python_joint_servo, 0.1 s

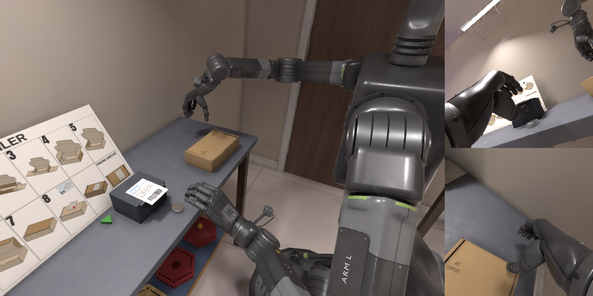R joints 82 23 -76 82 51 -81 58, 600 -83 945, -7 0 -100, 100 -3 -7, 75, tips 15 2 124, 21 91 125, 4 92 125, -12 92 122, -28 93 108. L joints -9 49 -43 114 -104 -62 134, 395 228 875, 96 -10 -25, -26 -8 -96, 34, tips 15 -22 124, 21 -71 125, 4 -71 125, -12 -72 121, -28 -74 109. Torso joints 284. Base. Camera 97 631 1364, 40 -74 -55, -88 -48 1
right.servo_j([1.423, 0.406, -1.318, 1.427, 0.883, -1.407, 1.012])
right.gripper.move(0.075)
right.move_thumb(0.015, 0.002, 0.124)
right.move_index(0.021, 0.091, 0.125)
right.move_middle(0.004, 0.092, 0.125)
right.move_ring(-0.012, 0.092, 0.122)
right.move_little(-0.028, 0.093, 0.108)
left.servo_j([-0.153, 0.849, -0.752, 1.992, -1.820, -1.089, 2.340])
left.gripper.move(0.034)
left.move_thumb(0.015, -0.022, 0.124)
left.move_index(0.021, -0.071, 0.125)
left.move_middle(0.004, -0.071, 0.125)
left.move_ring(-0.012, -0.072, 0.121)
left.move_little(-0.028, -0.074, 0.109)
torso.move(0.284)
base.move(0.000, 0.000, 0.000)

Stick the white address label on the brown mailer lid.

right.move_index(0.021, 0.092, 0.125)
right.move_little(-0.028, 0.094, 0.108)
left.servo_j([-0.119, 0.831, -0.743, 1.865, -1.940, -1.196, 2.406])
left.move_thumb(0.015, -0.023, 0.125)
left.move_middle(0.003, -0.072, 0.126)
left.move_little(-0.027, -0.074, 0.110)
